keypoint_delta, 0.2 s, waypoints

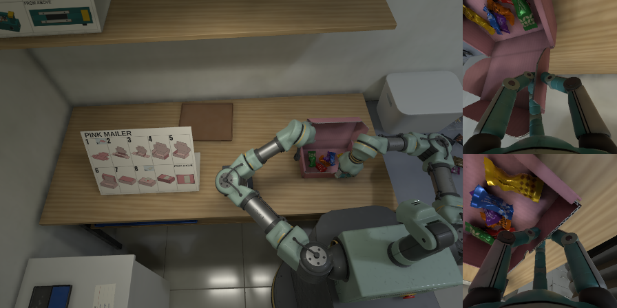R 406 1148 560, -11 99 4, 9 5 -99, 0, tips 0 -8 145, 4 5 145, -5 4 145. L 264 1036 688, 34 79 51, -90 43 -7, 2, tips 0 9 147, 6 -2 146, 3 -12 142. Base. Camera 1192, -3 86 50, 100 4 0

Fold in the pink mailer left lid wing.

R500511501497498536504500458t500527481i468480468m532480468 L484504500524492496516496488t500495498i494503497m503506498
